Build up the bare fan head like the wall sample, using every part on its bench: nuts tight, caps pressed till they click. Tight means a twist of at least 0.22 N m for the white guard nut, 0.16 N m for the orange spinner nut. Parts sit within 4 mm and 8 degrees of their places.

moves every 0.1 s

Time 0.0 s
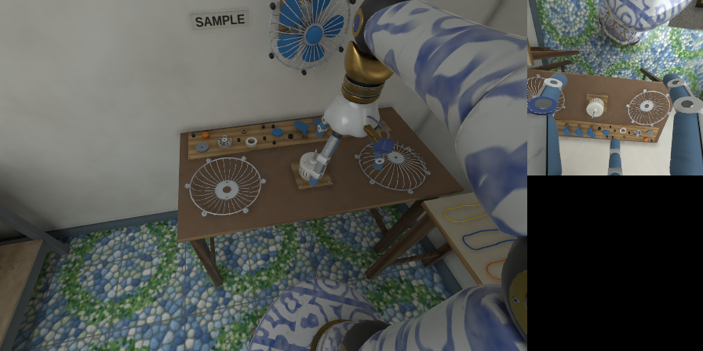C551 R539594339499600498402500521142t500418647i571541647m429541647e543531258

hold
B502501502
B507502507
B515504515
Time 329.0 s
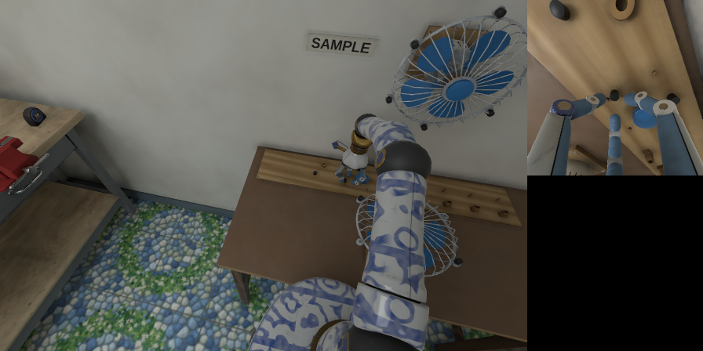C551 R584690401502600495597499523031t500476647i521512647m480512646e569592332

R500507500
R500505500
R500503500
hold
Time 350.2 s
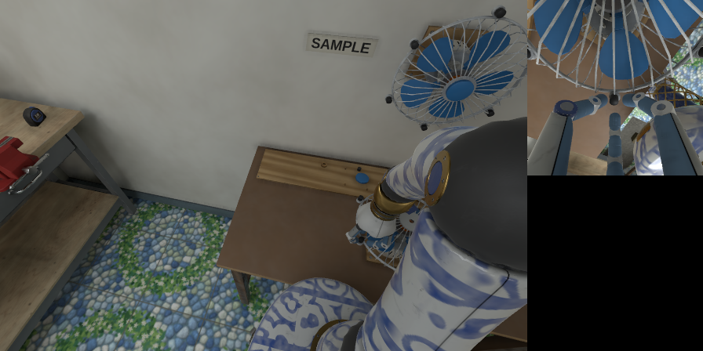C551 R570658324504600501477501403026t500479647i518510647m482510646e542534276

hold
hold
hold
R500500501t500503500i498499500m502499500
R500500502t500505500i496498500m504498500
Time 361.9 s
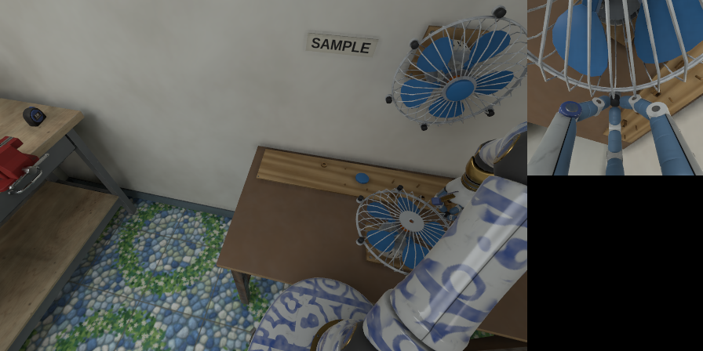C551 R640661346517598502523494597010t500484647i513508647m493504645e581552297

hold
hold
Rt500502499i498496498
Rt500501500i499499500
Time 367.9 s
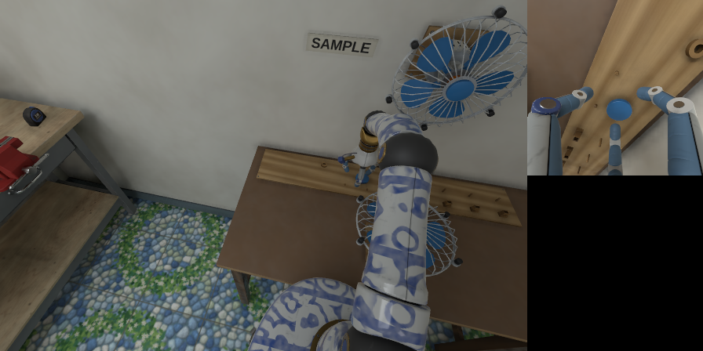C551 R591684400505600499524500597072t500456647i538522647m462522647e568587331

R526511512501500501500
R514505505
hold
hold
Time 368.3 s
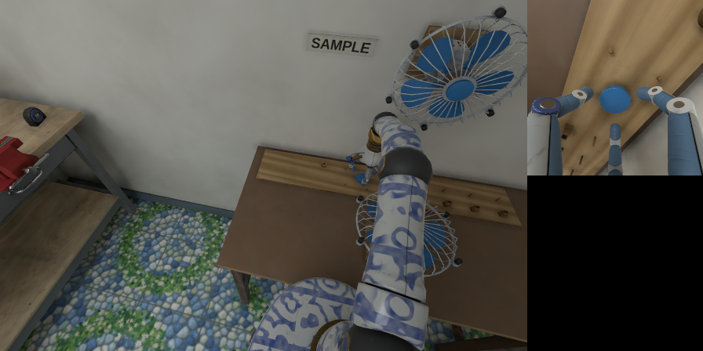C551 R599688404503600499525500597072t500456647i538522647m462522647e572596333

R501499500500500500500
hold
hold
R500505500
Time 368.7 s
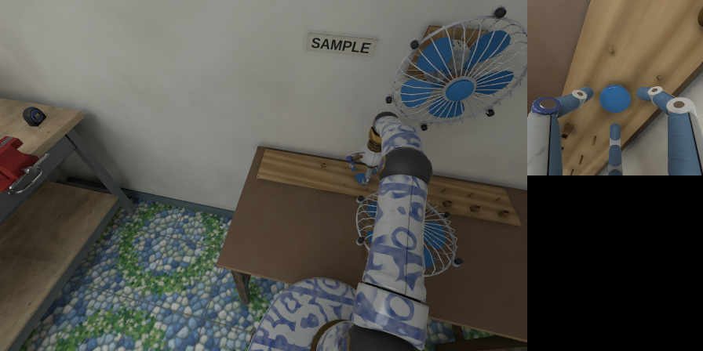C551 R599688404503600499525500597072t500456647i538522647m462522647e572597333

R500510500
R500510500
R500507500
hold
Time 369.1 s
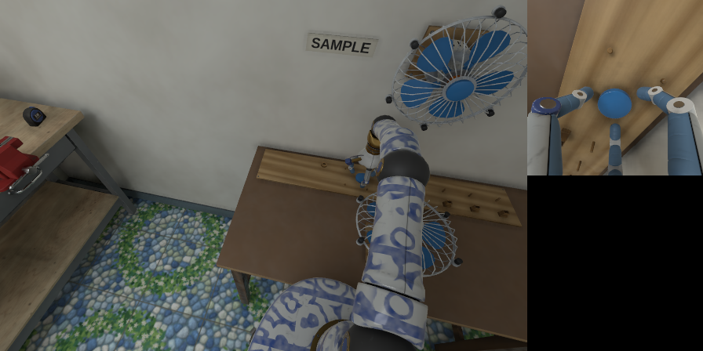C551 R599692404503600499525500597072t500456647i538522647m462522647e572599333

hold
R500500500
hold
Rt500503500i497498500m503498500
Rt500505500i495497500m504497500
Rt500505500m505497500
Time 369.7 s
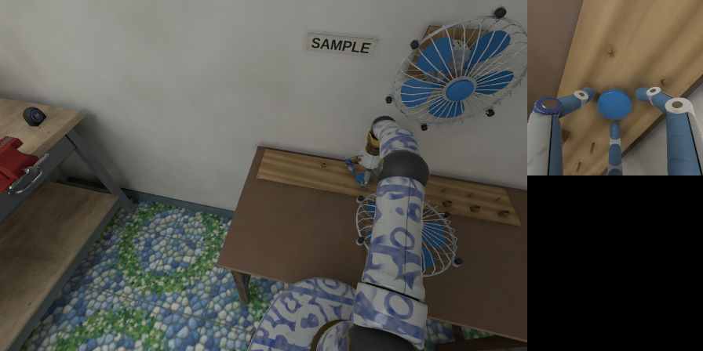C551 R599692404503600499525500597065t500460647i535521647m464521647e572599333

Rt500506500i495497500m505497500
Rt500506500i495497500m505497500
Rt500506500i495497500m505497500
Rt500506500i495497500m505497500
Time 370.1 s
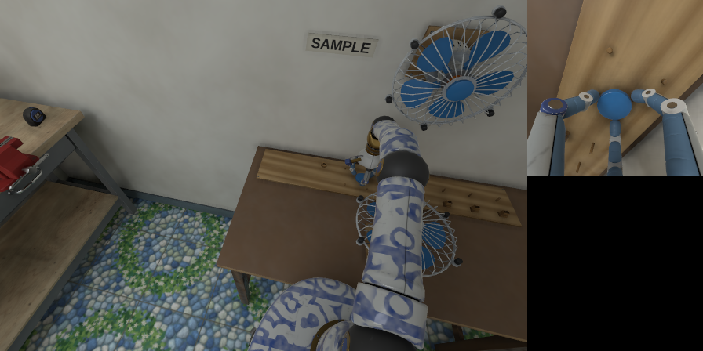C551 R599692404503600499525500597052t500467647i529517647m470517647e572599333

Rt500506500i495497500m505497500
Rt500506500i495497500m505497500
Rt500502499i498498499m502499499
Rt500504498i494496497m506497497
Rt500508497i490494496m510494496
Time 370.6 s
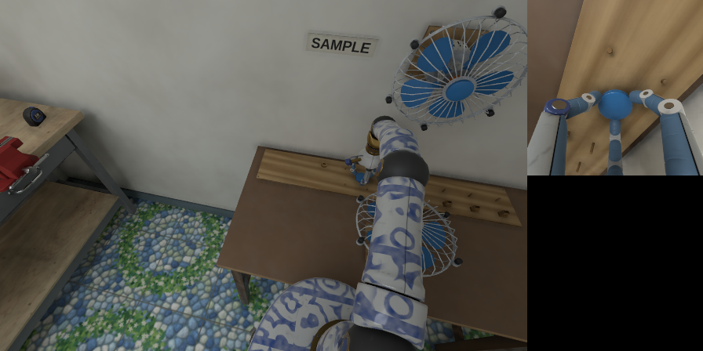C551 R599692404503600499525500597047t500469647i527516647m472516647e572599333

Rt500510497i488493496m512493496
Ri488493496
hold
hold
R496493498
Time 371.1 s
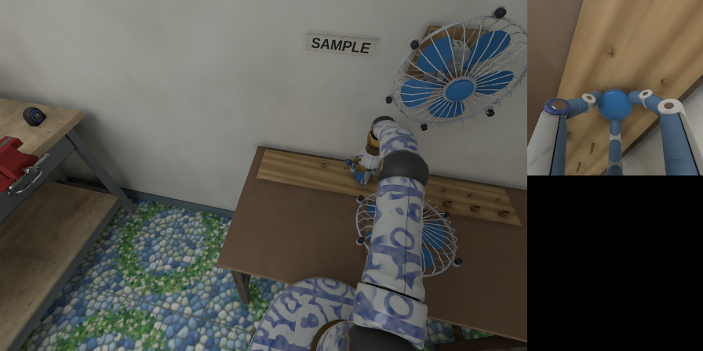C551 R599692404503600499525500597045t500470647i526515647m473516646e572599333

R490486494
R476485484
R464487474
R466475469
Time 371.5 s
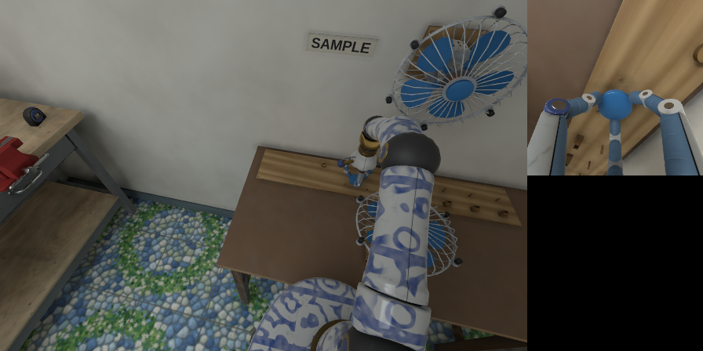C551 R588686396504600500524499597045t500470647i526515647m473516646e568584330

R476460469
R487451471
R493448473
R499449472
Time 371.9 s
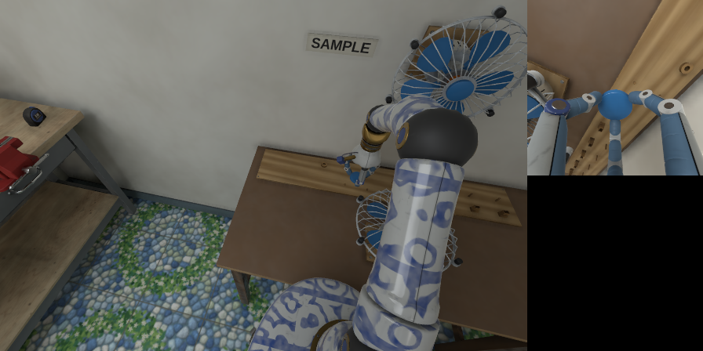C551 R583668386504600501524498597045t500470647i526515647m473516646e563562318

R503451469
R510457463
R516463458
R521473454
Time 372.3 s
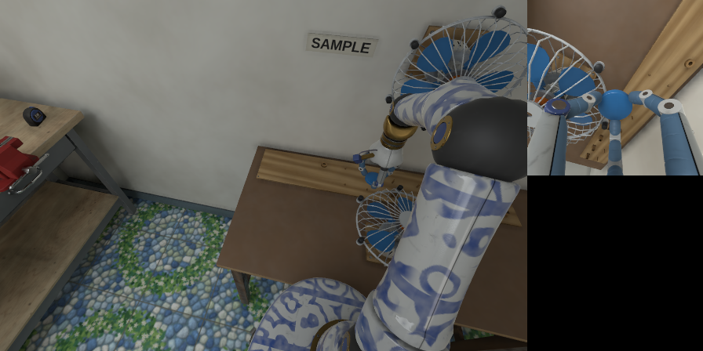C551 R587648368504600501524498597045t500470647i526515647m473516646e561547302

R524484451
R525491449
R525494448
R524496450
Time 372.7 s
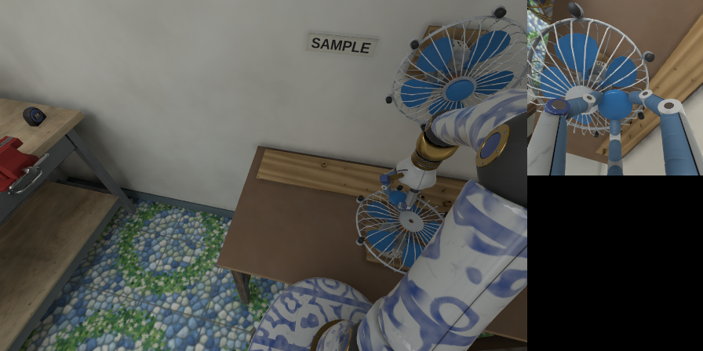C551 R596645349503600500524499597045t500470647i526515647m473516646e561539287

R522498456
R516503470
R509507485
R503506495
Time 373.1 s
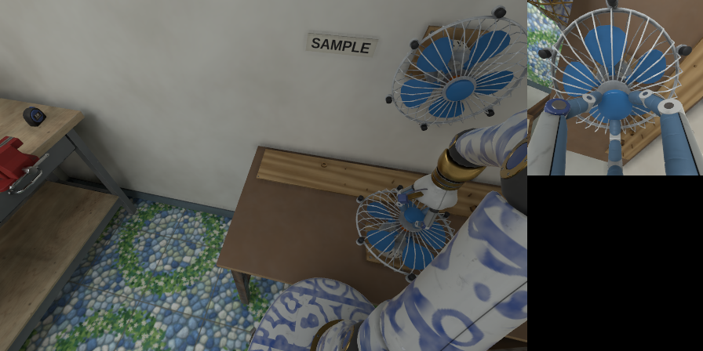C551 R603647335503600500524499597045t500470647i526515647m473516646e561537281

R501502498
Rm511492496
R500500500
hold
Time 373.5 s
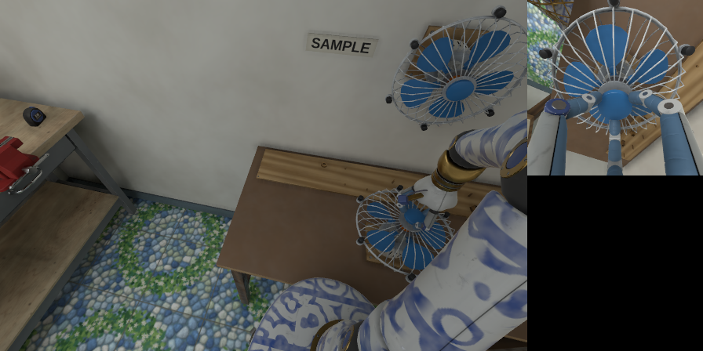C551 R603647335503600500524500597045t500470647i526515647m473515646e561537281

R500502500499500500500
R501503500
R501504500499500500500
R501504500
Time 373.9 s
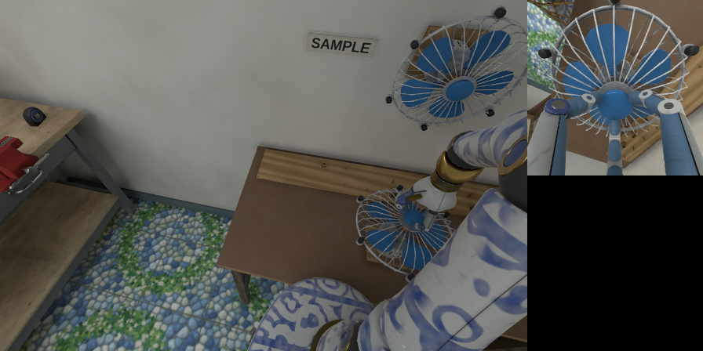C551 R603648335503600498524501597045t500470647i526515647m473515646e562538282

R501505500
R501505500
R501505500
R500504500
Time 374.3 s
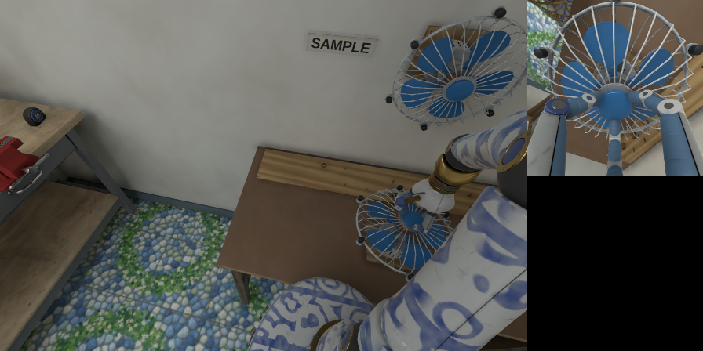C551 R604650335503600498524501597045t500470647i526515646m473515646e563538283

hold
R500502500
R500502500
hold
Rt500508498i493495498m509496498
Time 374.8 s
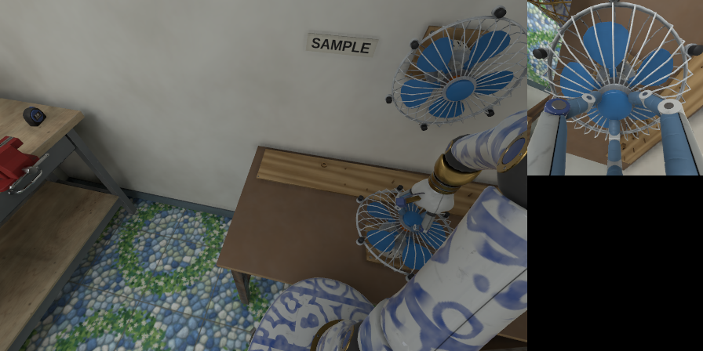C551 R603650335503600498525501597045t500470647i525515646m472515646e563538283

R501500500t500503499i497498499m503499499
R501497500t500499500i501500500m499500500
R501494500t500499500i501501500m499500500
R500492500500500500500t500498500i501501500m498501500
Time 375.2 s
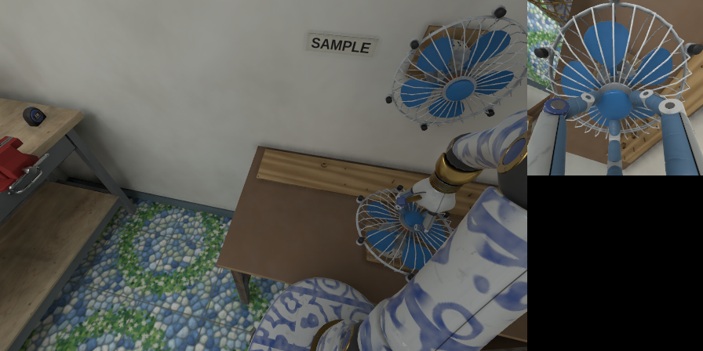C551 R604650335503600498525501597048t500468647i527516646m471516647e563538283

R500492500501500503500t500498500i502501500m498501500
R501492500502500505500t500495500i504502500m496503500
R501495500502500504500i504502500m498502500
hold
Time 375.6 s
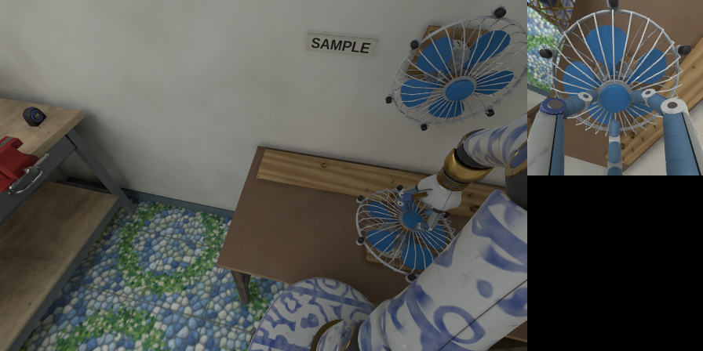C551 R604646335498600500524500597056t500464647i530518646m468518647e563538281

Ri502501500
hold
Rt500504500i498498500m503499500
Rt500506500i496497500m505498500
Rt500506500
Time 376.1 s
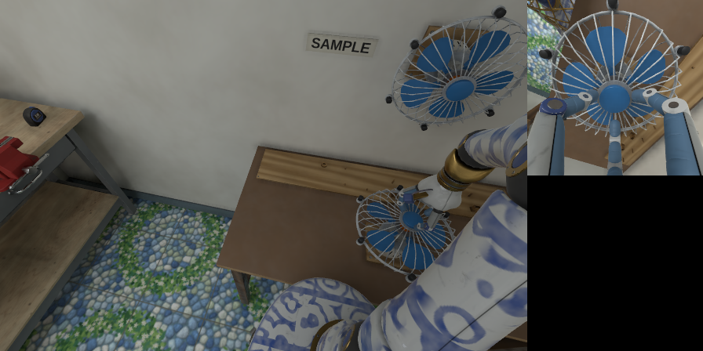C551 R604646335498600501525500597053t500466647i530517646m470517647e563538281

Rt500506500i496498500m505497500
Rt500506500i496498500m505497500
Rt500506500i496498500m505497500
Rt500506500i496498500m505497500
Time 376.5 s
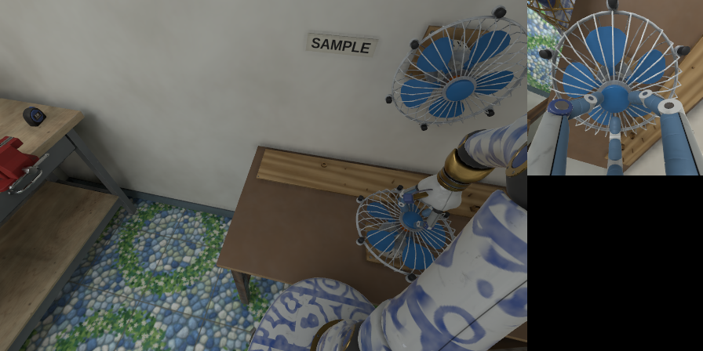C551 R604646335498600501525500597040t500473647i525515646m476514647e563538281

Rt500506500i496498500m505497500
Rt500506500i496498500m505497500
Rt500506500i496498500m505497500
Rt500506500i496497500m505497500
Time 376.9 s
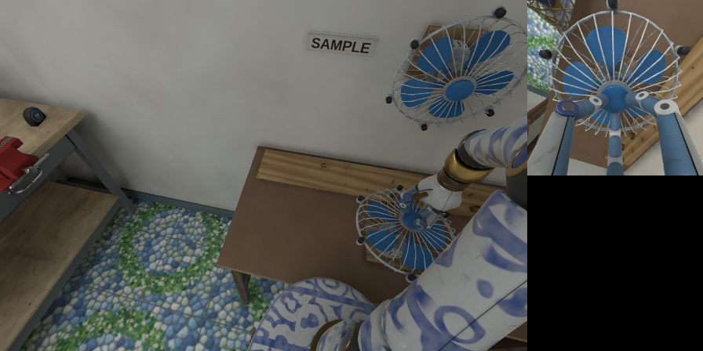C551 R604646335498600501525500597029t500480647i522513646m480511647e563538281

Rt500506500i496497500m505497500
Rt500506500i496497500m505497500
Rt500506499i496498500m505497499
Rt500506499i496498500m505497499
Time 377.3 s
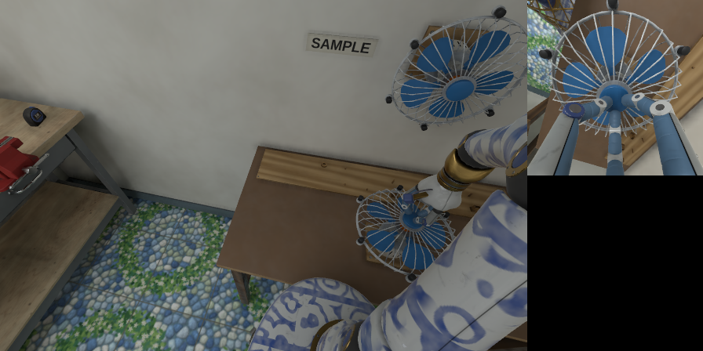C551 R604646335498600501525500597015t500488647i517509647m487508647e563538281

Rt500506500i496498500m505497500
Ri496498500
Rt500505500i496498500m504498500
Ri496497500m505497500
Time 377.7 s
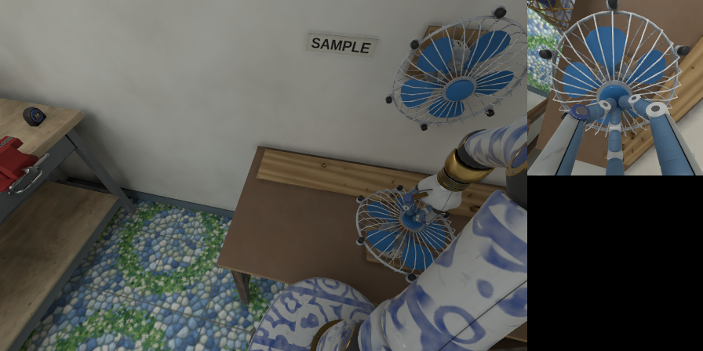C551 R604646335498600501525500597006t500493647i513507647m491505647e563538281

Ri496497500m505497500
Ri495497500
R500502500i495497500
R500505500t500502499i494497499
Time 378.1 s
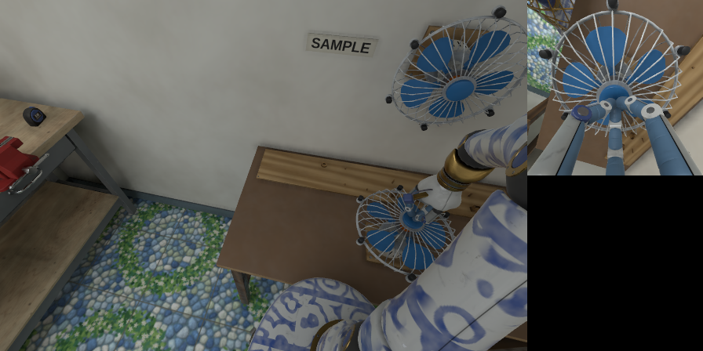C551 R604646335498600501525500597001t500494648i509505647m493505648e563538281

R500507500t500505498i494497497m508495496
R500508500t500513493i485492490m517490489
R500510500500500500500t500522486i475486480m528484478
R500511501t500530478i467481468m536479466
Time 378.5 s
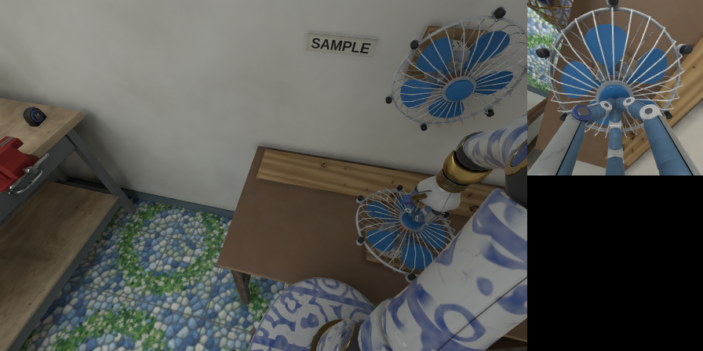C551 R604648335499600501525499597000t500495647i506504647m495504647e564538282

Rt500530477i466480466m536478464
hold
Ri467481468
hold
R499508501t500528479i468481469m535479466
R498500501t500514488i480488481m522486480
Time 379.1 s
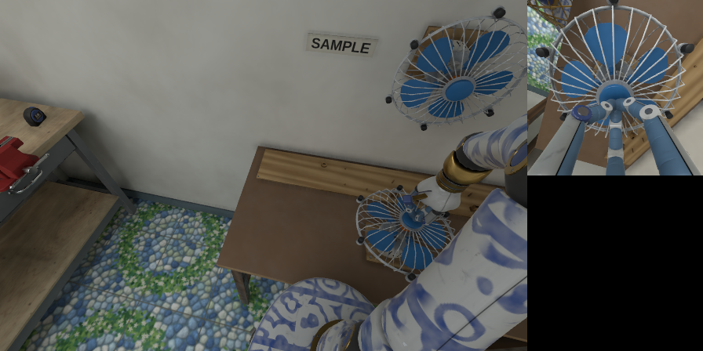C551 R604648335499600501525499597000t500496646i506504646m495504647e564538282

R498489499t500485499i508504497m492503497
R496476487t500466501i528516501m470516500
R494466473t500469502i530518503m468518502
R492463467t500474501i526515503
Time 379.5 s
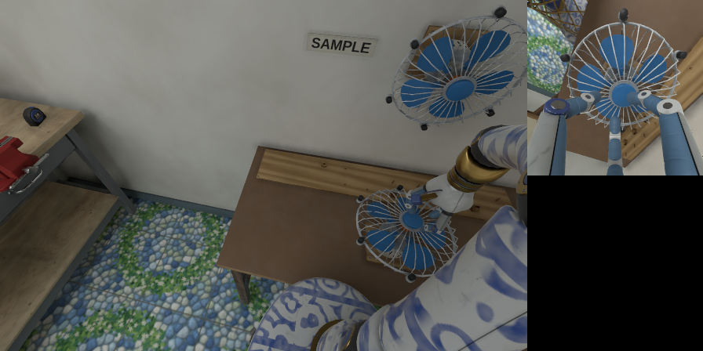C551 R602637328499600501525499597052t500465647i529517647m471517647e559535275

R492465467
R494472473
R496481481
R498491490t500499500
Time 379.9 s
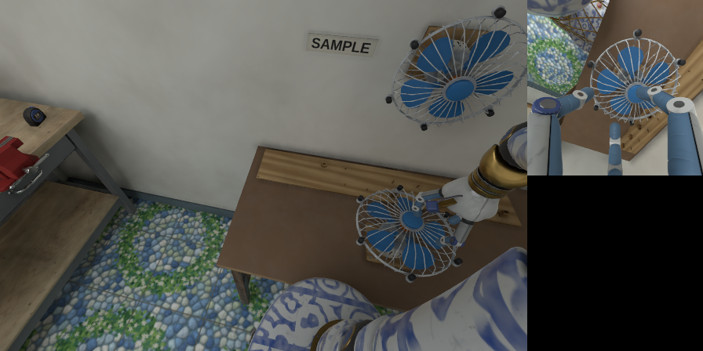C551 R600627318499600501525499597069t500457646i537521647m463521647e550532262

hold
hold
hold
hold
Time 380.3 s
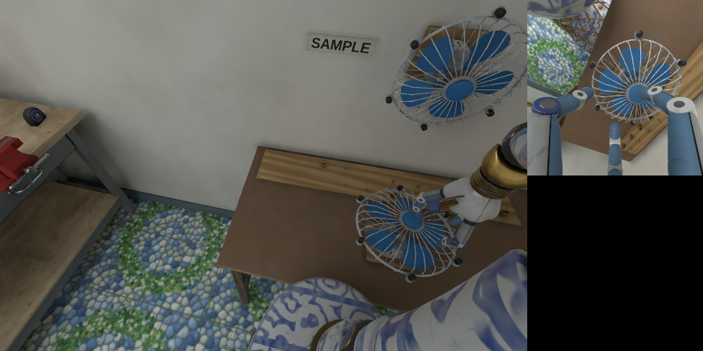C551 R600627317498600501525500597070t500457646i538521647m463521647e550532262

hold
hold
hold
hold
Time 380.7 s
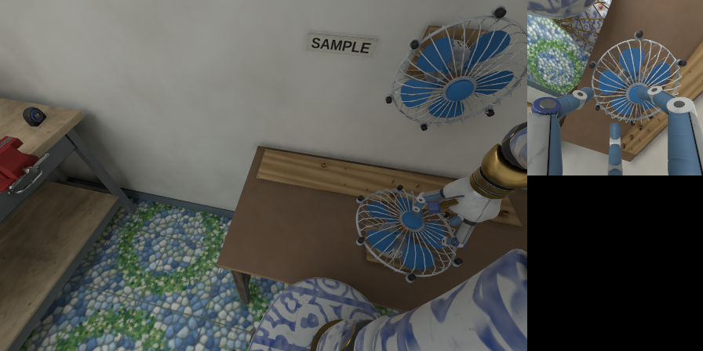C551 R600627317498600501525500597070t500457646i538521647m463521647e550532262

hold
hold
hold
hold
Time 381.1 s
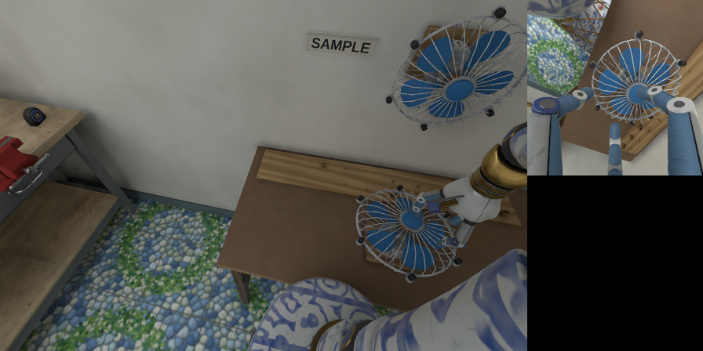C551 R600627317498600501525500597070t500457646i538521647m463521647e550532262

done
